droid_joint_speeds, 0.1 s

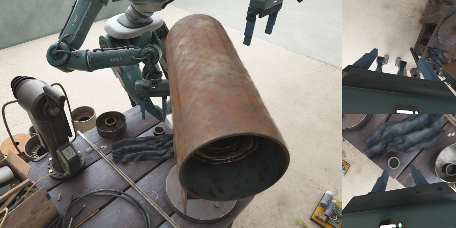R joints 10 50 -29 122 31 -96 77, 387 -309 66, 25 -19 -95, -60 -80 0, 60. L joints 85 -4 -54 54 62 -115 50, 547 -11 323, 0 0 -100, 0 -100 0, 110. Torso joints 254. Camera 920 -744 668, -54 53 -66, 69 73 2

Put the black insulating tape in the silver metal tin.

[0.03, -0.09, -0.04, -0.03, -0.11, 0.01, 0.05, 0.46, 0.00, 0.00, 0.00, 0.02, 0.00, -0.01, 0.01, 0.00, 0.001]
